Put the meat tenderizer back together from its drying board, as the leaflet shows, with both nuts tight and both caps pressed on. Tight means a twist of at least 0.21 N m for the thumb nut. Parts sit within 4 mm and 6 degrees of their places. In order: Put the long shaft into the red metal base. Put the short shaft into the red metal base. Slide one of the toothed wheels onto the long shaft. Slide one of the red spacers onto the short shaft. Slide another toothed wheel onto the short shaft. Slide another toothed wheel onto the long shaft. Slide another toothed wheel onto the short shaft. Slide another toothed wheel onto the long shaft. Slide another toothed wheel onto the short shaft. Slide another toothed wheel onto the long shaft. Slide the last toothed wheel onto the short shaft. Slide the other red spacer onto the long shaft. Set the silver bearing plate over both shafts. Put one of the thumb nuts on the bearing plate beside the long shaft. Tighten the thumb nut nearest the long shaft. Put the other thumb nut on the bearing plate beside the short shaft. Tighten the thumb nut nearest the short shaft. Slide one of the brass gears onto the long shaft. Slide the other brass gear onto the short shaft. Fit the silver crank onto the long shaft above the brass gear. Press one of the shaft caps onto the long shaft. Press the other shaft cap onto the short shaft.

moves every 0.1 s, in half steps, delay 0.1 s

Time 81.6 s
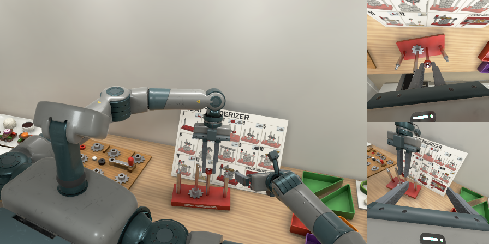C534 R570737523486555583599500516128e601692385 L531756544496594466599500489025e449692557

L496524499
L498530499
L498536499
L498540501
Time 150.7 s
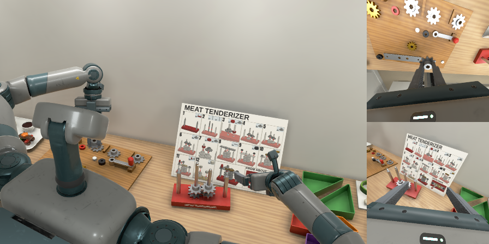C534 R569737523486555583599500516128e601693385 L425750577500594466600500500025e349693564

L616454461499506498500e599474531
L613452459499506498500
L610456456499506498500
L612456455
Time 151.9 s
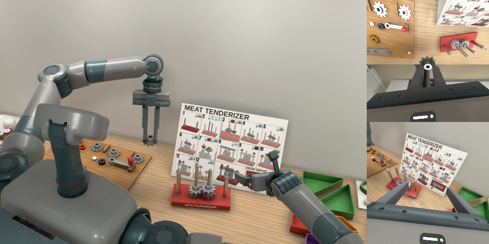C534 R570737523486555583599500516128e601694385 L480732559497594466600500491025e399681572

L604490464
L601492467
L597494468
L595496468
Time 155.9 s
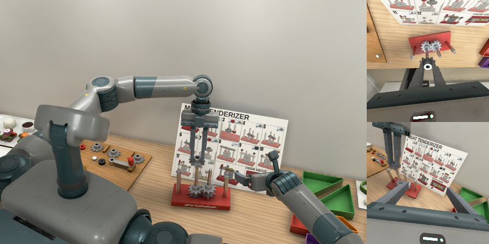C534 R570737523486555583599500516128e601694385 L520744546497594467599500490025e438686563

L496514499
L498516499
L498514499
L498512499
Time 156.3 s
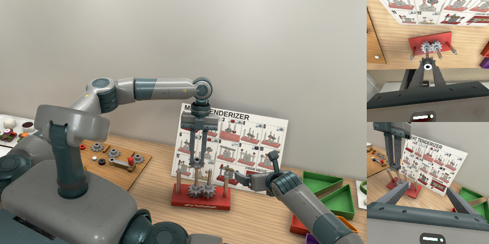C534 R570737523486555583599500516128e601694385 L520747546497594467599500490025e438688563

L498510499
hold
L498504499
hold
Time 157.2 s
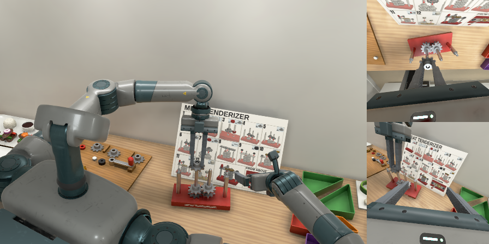C534 R570737523486555583599500516128e601694385 L520749546497594467599500490025e438689563

L496516499
L496520499
L496526501
L496530501
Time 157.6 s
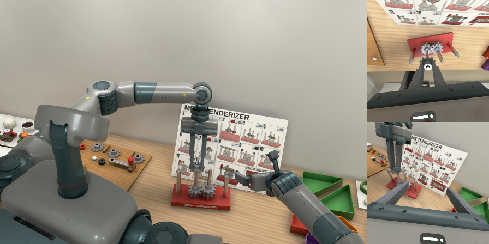C534 R570737523486555583599500516128e601694385 L520752546497594467599500490025e437691563

L498534501
L498538499
L500540500
L498540501
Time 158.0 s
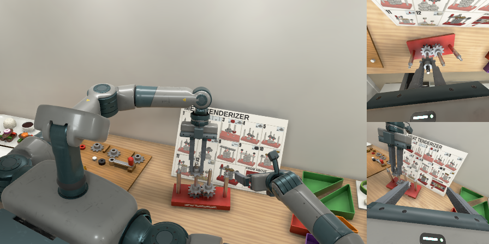C534 R570737523486555583599500516128e601694385 L520757546497594467599500490025e437694563

L498540499
L498542499
L499540498
L499538498
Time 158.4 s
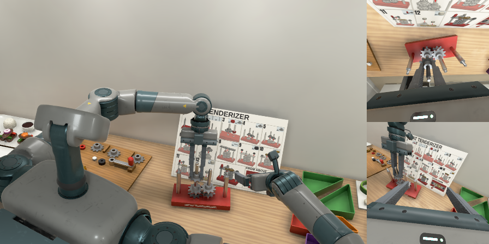C534 R570737523486555583599500516128e601694385 L520764546497594467599500490025e438698563

L498532499
L496528499
L496522499
L496516499
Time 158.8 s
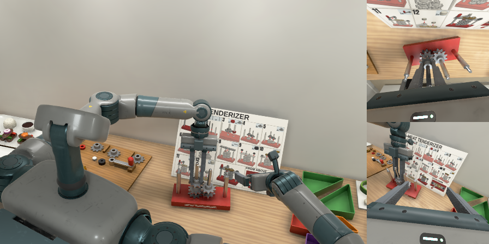C534 R570737523486555583599500516128e601694385 L520770546497594467599500490025e438701563

L498510499
hold
hold
hold
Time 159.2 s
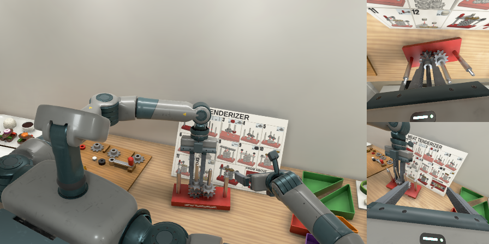C534 R570737523486555583599500516128e601694385 L520772546497594467599500490025e438703563

hold
L496498499500500500514
L496498499500500500506
hold
hold
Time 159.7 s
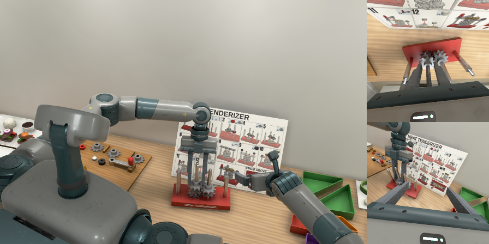C534 R570737523486555583599500516128e601694385 L520772546497594467599500490037e438703563

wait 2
L498494499
L498486499
L499472498
L499456498
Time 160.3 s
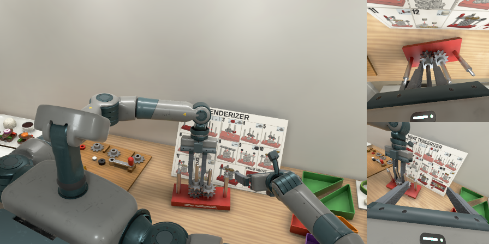C534 R570737523486555583599500516128e601694385 L520772546497594467599500490031e438702563

L499438498
L498422499
L496406499
L492396502e501438498
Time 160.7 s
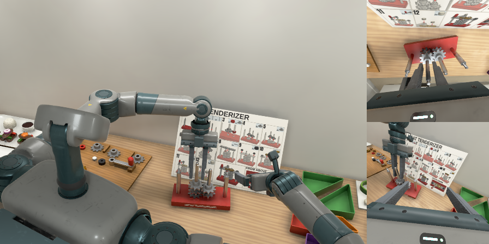C534 R570737523486555583599500516128e601694385 L521764546497594467599500490031e438698563

L488390503500498500500
L483394507500496500500
L473408514500492500500
L461424523500488500500
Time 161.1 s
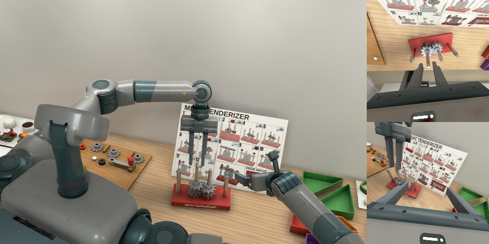C534 R570737523486555583599500516128e601694385 L520748547497594467600500491031e437688563

L445444535498482501500
L432462547498476501500
L416482558498470501500
L404498567500466500500
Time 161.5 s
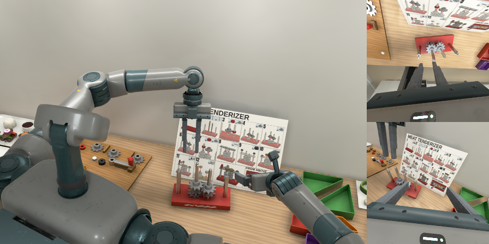C534 R570737523486555583599500516128e601694385 L513738552500594467600500499031e429683566

L397508571500464500500
L393512572500464500500e381508526
L395514572500464500500
L395516572500464500500
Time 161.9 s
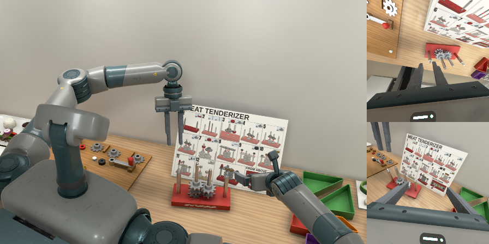C534 R570737523486555583599500516128e601694385 L498738562506594467598500518031e411684571

L397522571500464500500
L399528572500464500500
L401538570498464501500
L403546571498466501500
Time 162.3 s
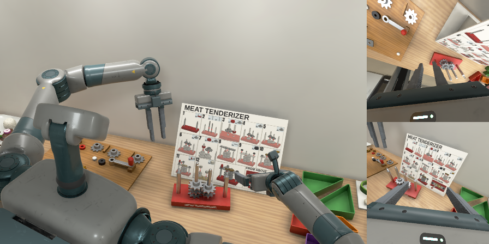C534 R570737523486555583599500516128e601693385 L483741574513594469593499537031e392686573

L403552571500466500500e409526493
L403556571500466500500
L403558570500466500500
L401556570500466500500
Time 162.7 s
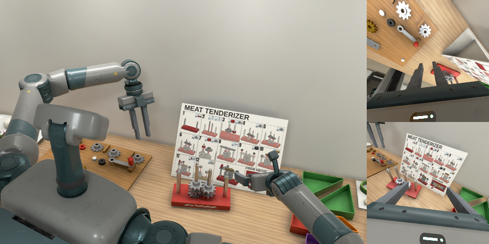C534 R570737523486555583599500516128e601694385 L468749585518594471584500554031e377690572

L403556570500466500500
L404556567502466499500
L409556564500468500500
L411552561500470500500
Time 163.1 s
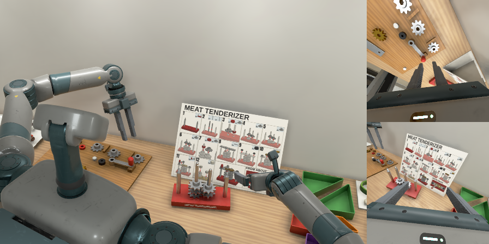C534 R570737523486555583599500516128e601694385 L453758596524594475573500568031e364695570

L419552555501472502500e457518485
Re502498506 L429554546502476501500
L447556533502482501500
L461556523502488499500
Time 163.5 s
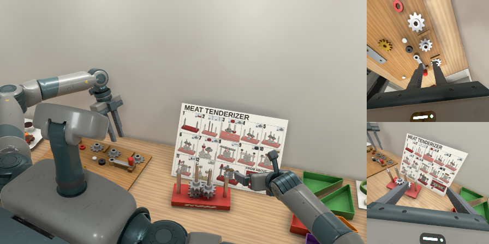C534 R569737523486555583599500516128e601693385 L440767605527594479562500579031e355699567

L479550514
L489546507500496500500
L496540501
L499532498e509508502
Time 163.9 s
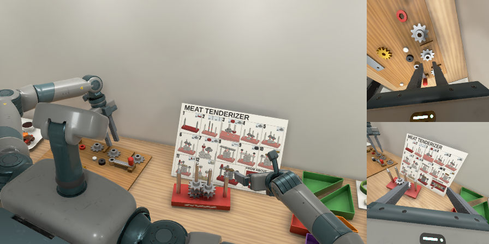C534 R570737523486555583599500516128e601694385 L436775608528594481557500582031e353703566

L497524497
L497514497
L498508499
hold
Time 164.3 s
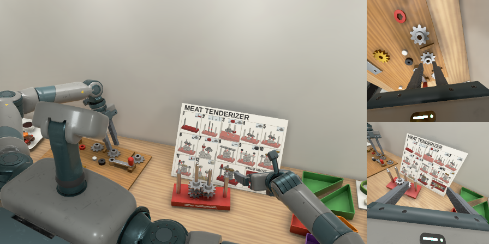C534 R569737523486555583599500516128e601693385 L436780608528594480557500582031e353704566

hold
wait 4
L501496498
hold
hold
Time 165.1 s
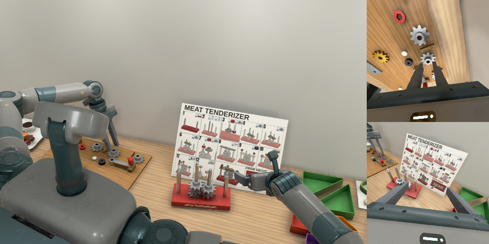C534 R570737523486555583599500516128e601693385 L436781608528594481557500582031e353704566

hold
hold
L499500498500500500509
L499504498
L499510498
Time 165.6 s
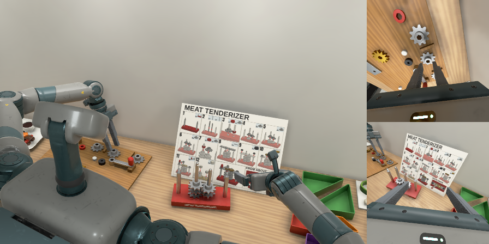C534 R570737523486555583599500516128e601693385 L436780608528594481557500582040e353704566

L499514498
L500520500
L502522499
L502524499
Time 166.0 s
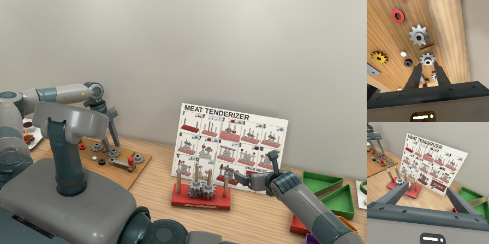C534 R570737523486555583599500516128e601693385 L436782608528594480557500582040e354705566

L501522498
L501518498
hold
L499504498
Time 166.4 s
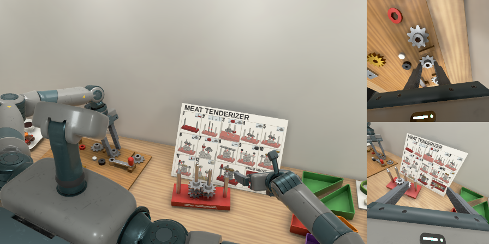C534 R570737523486555583599500516128e601693385 L436786609528594480557500582040e355707566

hold
hold
hold
L498498499502500499460
hold
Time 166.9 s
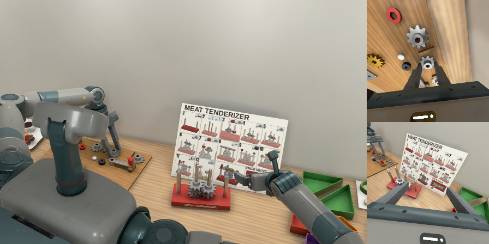C534 R570737523486555583599500516128e601693385 L436787609528594481557500582040e355707566

hold
L499498498500500500500
hold
hold
hold
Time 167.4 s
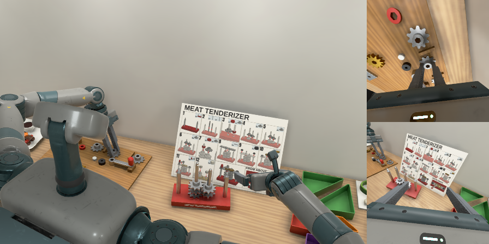C534 R569737523486555583599500516128e601693385 L436787609528594481557500582025e355707566

L499494498
L499486498
L498476499
L499462498
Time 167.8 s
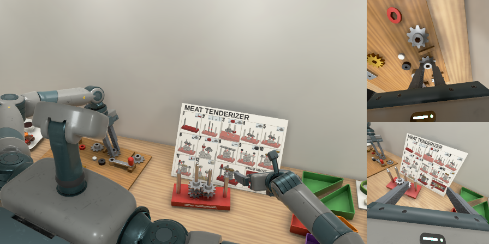C534 R570737523486555583599500516128e601693385 L436786609528594481557500582025e355707566

L499448498
L501434498
L501424498
L507418494500502500500
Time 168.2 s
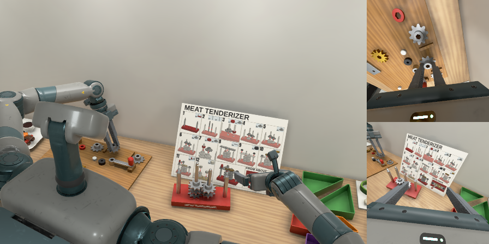C534 R569737523486555583599500516128e601693385 L436779609528594481557500582025e354704566

L513416488500506500500
L524416481500512500500
L535420474498518501500
L548426464498526501500e546466517
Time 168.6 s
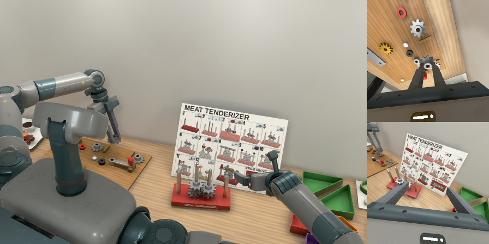C534 R569737523486555583599500516128e601693385 L439766607528594480560499580025e354699567

L560434453500532500500
L572440445500540500500
L580446437500544500500
L588448435500546500500
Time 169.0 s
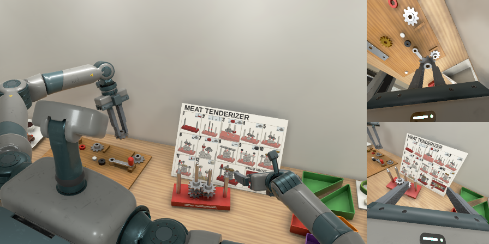C534 R570737523486555583599500516128e601693385 L448756600523594476573500569025e360694569

L592450432500546500500
L595452431500546500500
L597454430500548500500e607474515
Re501504504 L595454429500548500500
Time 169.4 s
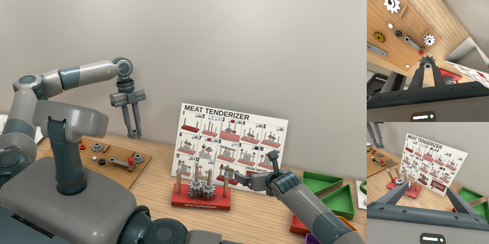C534 R570737523486555583599500516128e601693385 L463748590516594471588500548025e374691572

L591456428500548500500e611474505
L591454428500546500500
L592448432500546500500
L594444433500546500500
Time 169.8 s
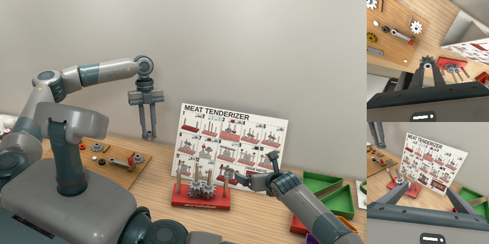C534 R570737523486555583599500516128e601694385 L478742579508594467597500524025e390687573

L594448433499544498500
L595458435499538498500
L591466438500532500500
L592476440500524500500e613480472
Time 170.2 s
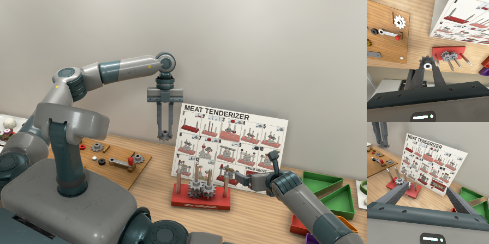C534 R570737523486555583599500516128e601694385 L493734570500594466600500501025e409683572

L590482441500518500500
L590488441
L588494441
L586496444
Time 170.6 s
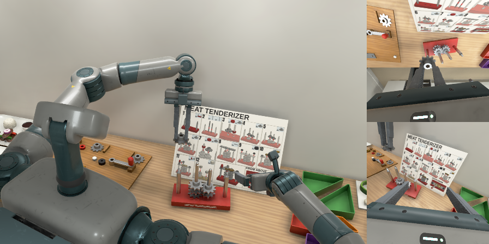C534 R570737523486555583599500516128e601693385 L507731561497594466600500491025e425680567

L585498446
L583498447
L581502447
L571506450
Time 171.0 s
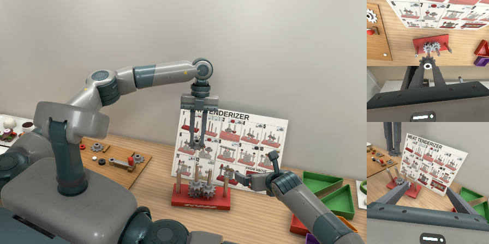C534 R570737523486555583599500516128e601693385 L521731552497594466600500491025e439680562

L560514455
L543522466
L529532476
L516540483
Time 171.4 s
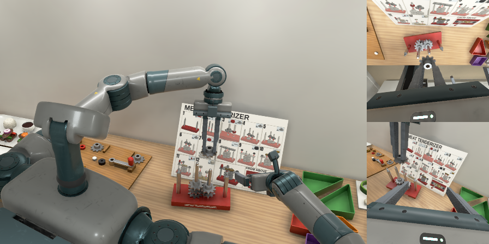C534 R570737523486555583599500516128e601693385 L531734546497594466600500491025e449680556

L510546489
L502548493
L499546496
L498540499
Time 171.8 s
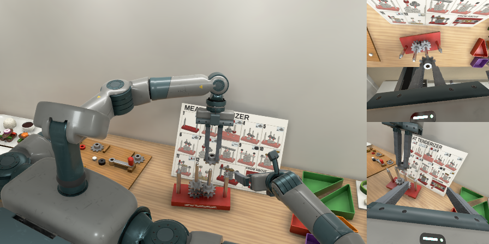C534 R570737523486555583599500516128e601693385 L533741544497594466600500491025e451685555

L498532499
L498524499
L498516499
hold
